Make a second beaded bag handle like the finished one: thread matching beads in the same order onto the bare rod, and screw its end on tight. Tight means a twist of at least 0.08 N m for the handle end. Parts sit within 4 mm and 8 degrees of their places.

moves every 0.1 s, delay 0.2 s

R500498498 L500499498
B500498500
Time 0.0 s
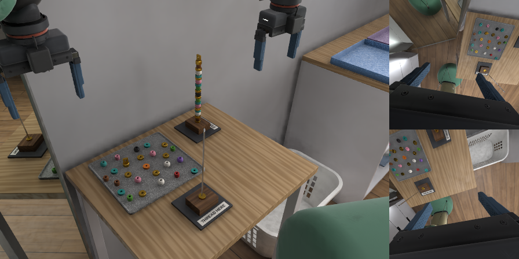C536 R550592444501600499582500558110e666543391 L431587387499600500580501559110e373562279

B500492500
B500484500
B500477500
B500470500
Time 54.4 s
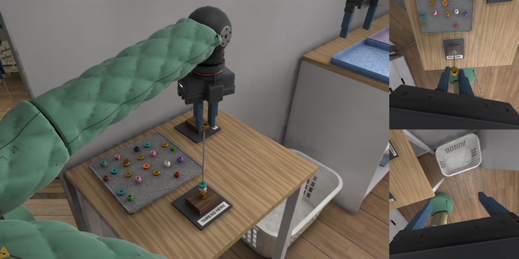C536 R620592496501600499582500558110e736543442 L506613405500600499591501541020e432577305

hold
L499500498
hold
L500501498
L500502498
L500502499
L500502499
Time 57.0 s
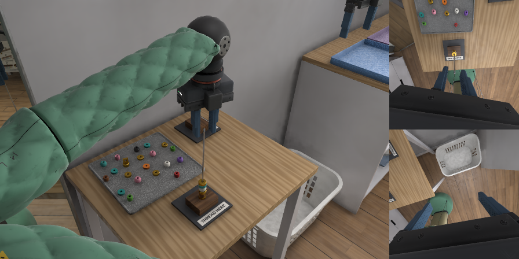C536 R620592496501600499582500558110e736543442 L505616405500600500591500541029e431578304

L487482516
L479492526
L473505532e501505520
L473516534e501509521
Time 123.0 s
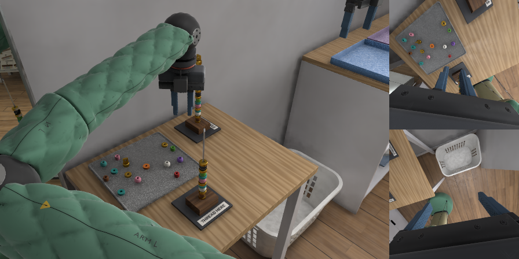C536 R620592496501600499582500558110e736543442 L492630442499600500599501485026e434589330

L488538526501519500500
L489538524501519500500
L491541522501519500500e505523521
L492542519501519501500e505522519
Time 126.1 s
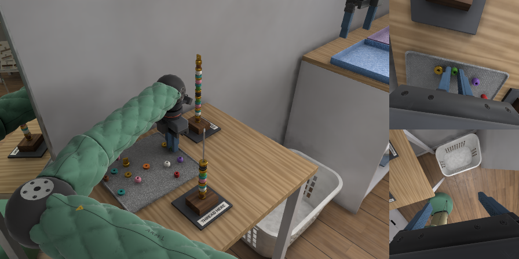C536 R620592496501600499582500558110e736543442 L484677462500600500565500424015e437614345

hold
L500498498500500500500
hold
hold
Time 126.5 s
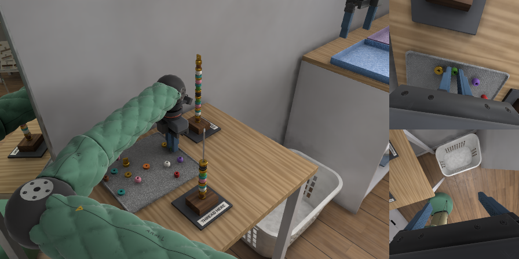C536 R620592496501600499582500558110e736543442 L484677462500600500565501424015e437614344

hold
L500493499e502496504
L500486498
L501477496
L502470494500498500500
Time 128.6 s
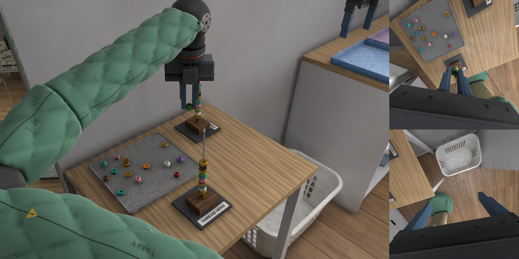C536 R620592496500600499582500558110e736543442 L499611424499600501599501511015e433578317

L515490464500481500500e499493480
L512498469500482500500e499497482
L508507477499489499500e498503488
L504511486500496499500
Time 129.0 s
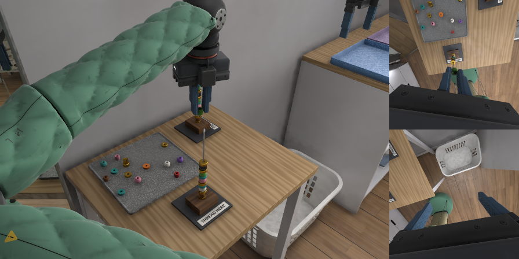C536 R620592496500600499582500558110e736543442 L504607409499600500592501538015e433575307

L502510493
L501506497
L501502498
hold
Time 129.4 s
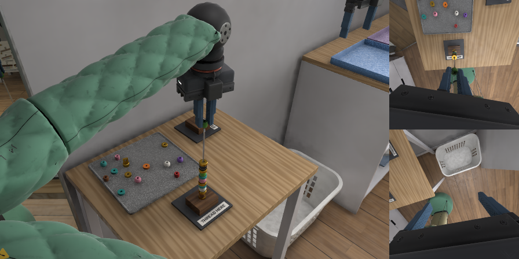C536 R620592496501600499582500558110e736543442 L505612405499600500591500541015e432576304

hold
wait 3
L500500499
L500501498
L500501498
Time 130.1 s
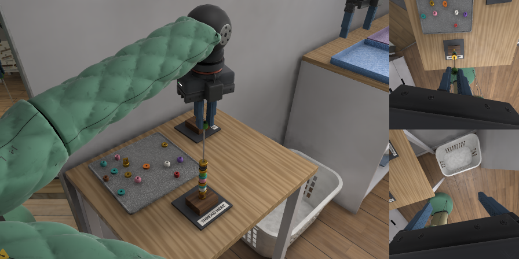C536 R620592496501600499582500558110e736543442 L506612405499600500591500541015e432577304

L500502499
L500503499
L500504499
L500503498
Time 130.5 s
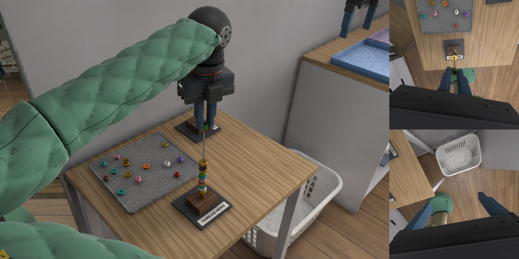C536 R620592496501600499582500558110e736543442 L506613405499600500591500541015e432577305

L500503498
L500503498
L500504499
L500503499
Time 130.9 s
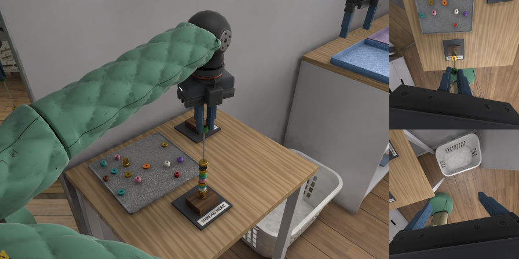C536 R620592496501600499582500558110e736543442 L506615405499600500591500541015e431578305

L500503498
L499503498
hold
hold
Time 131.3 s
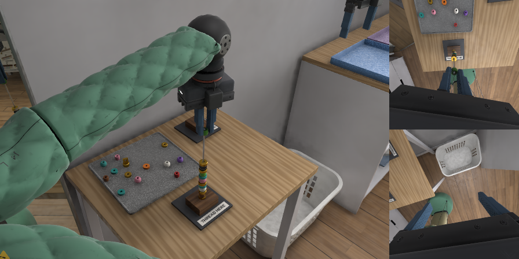C536 R620592496501600499582500558110e736543442 L506617405500600500591500541015e431579305

hold
L500499499500500500510
hold
hold
hold
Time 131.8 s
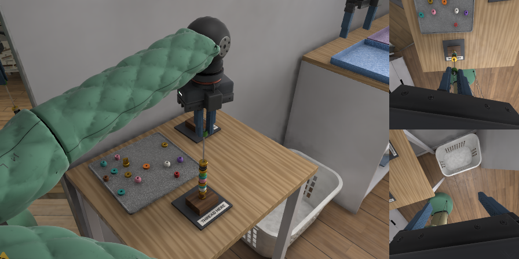C536 R620592496501600499582500558110e736543442 L506617406499600500591501541025e431579305

hold
hold
L500493498
L498487499
L489482502500501500500
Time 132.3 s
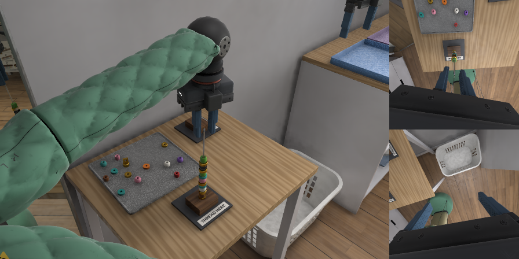C536 R620592496501600499582500558110e736543442 L505616405499600500591501541025e431579305

L479481505500504500500
L468491507500510500500e498505496
L459502510500516500500e496512495
L457513510500518500500e494519495
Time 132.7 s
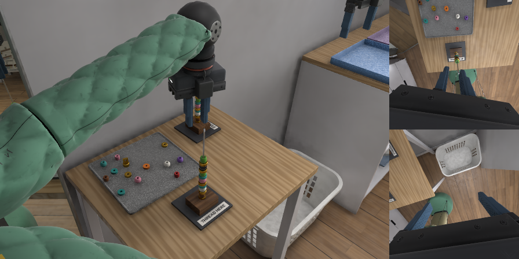C536 R620592496500600499582500558110e736543442 L497611408499600500594501534025e431579302

L459520508500519501505e494522495
L461525506501519501500e494522495
L463528506501519500500e494522495
L465531505500519500497e495521496
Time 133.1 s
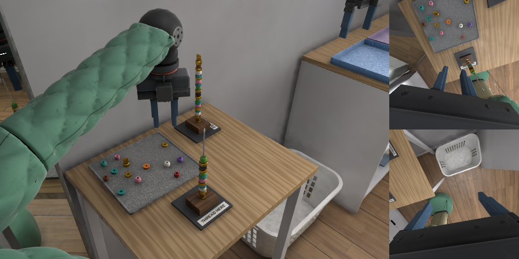C536 R620592496501600499582500558110e736543442 L479619413500600500600501507030e428587299

L468533504500518501500
L469535503500519501508
L471536502501519500500
L474539501501519500500
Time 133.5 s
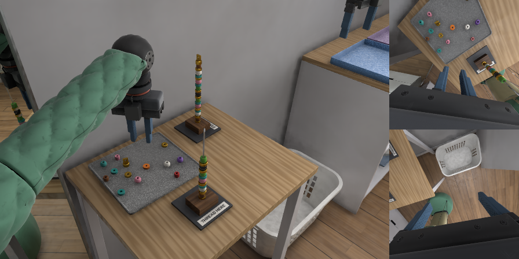C536 R620592496500600499582500558110e736543442 L463636415500600500597500474028e426596296

L476540501501518500500e498518498
L478540500500518501500e499516500
L482540499500519501500e499518500
L487536498501519500500e499517500
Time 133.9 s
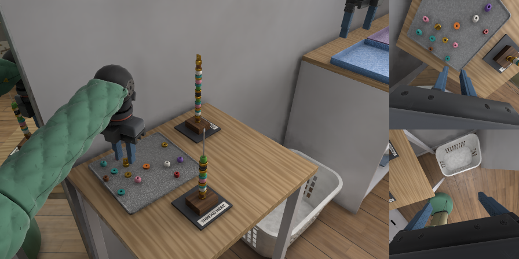C536 R620592496501600499582500558110e736543442 L454652416500600500587500451028e425604293

L491530498501518500500
L496525498500517500500
L499520498500515500500
L500512499500509500500
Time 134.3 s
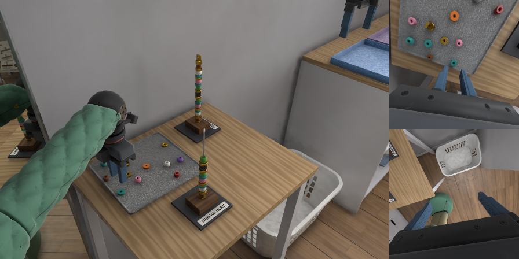C536 R620592496501600499582500558110e736543442 L450666416500600500571500429028e425610291

L500506498
hold
hold
hold
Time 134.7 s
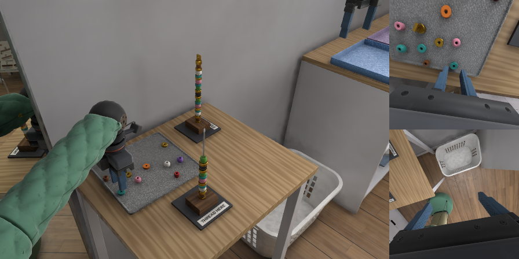C536 R620592496501600499582500558110e736543442 L450670415500600500565500424028e425612291

hold
hold
L501499500
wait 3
L500504499
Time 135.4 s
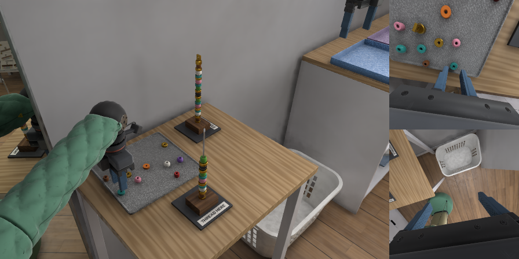C536 R620592496501600499582500558110e736543442 L450670416500600500565500424028e425612291

L500509500
L500514500
L501514500
L501511499
L501506499
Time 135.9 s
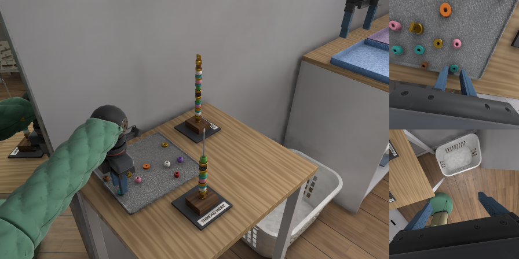C536 R620592496501600499582500558110e736543442 L450675416500600500565500424028e425614292

L500502499
hold
hold
L500498499501500500497
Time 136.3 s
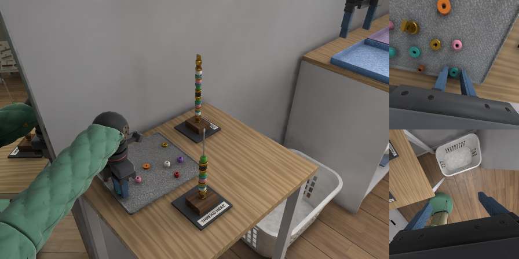C536 R620592496501600499582500558110e736543442 L450678416500600500565500424028e425615292

hold
hold
L501499499500500500497
L501499499500500500497
L500499499500500500497
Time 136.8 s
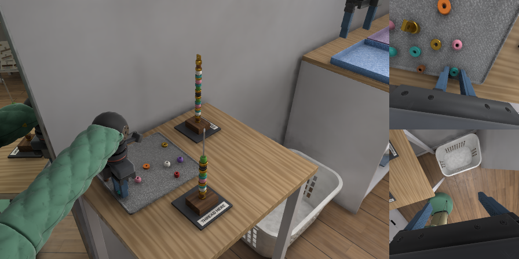C536 R620592496501600499582500558110e736543442 L450678416500600501565501424023e425615291

L500499499500500500497
L500499499500500500497
hold
hold
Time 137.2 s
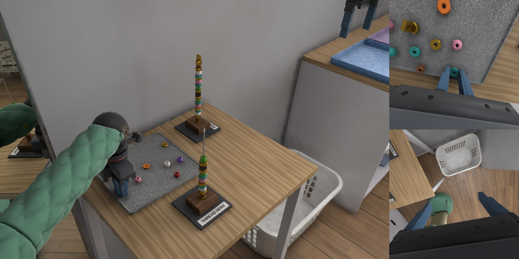C536 R620592496501600499582500558110e736543442 L450678416500600501565500424020e425615292

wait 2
L500493499e500495504
L501486499
L502478499
L504472498500498500500
L507462498500491501500
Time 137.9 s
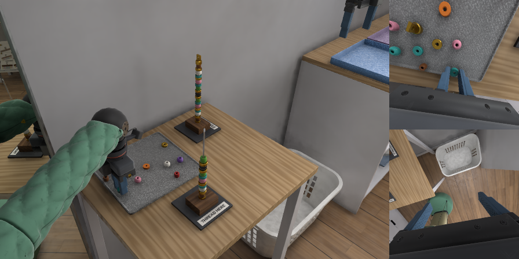C536 R620592496501600499582500558110e736543443 L451671416500600501565500424020e425613291

L511457498500485500500
L514455498500482500500e501482506
L516455497500481500500e502480507
L520456496500481500500e502482508
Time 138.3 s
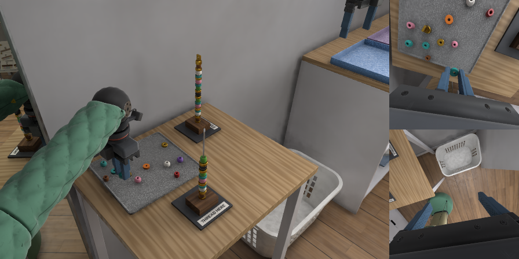C536 R620592496501600499582500558110e736543442 L455656415500600501578501438020e425606292

L522459495500481500500e502484509
L524459495500481500500e502483510
L525461495500481499500e503484511
L527462494500481499500e503483511
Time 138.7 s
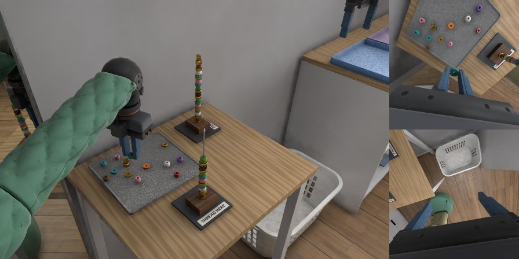C536 R620592496501600499582500558110e736543442 L464638414499600501593501462020e426598293

L529464494499482500500e504482512
L531465494499482500500e504481513
L531467493500482500500e504482512
L534467493500481500500e505480512
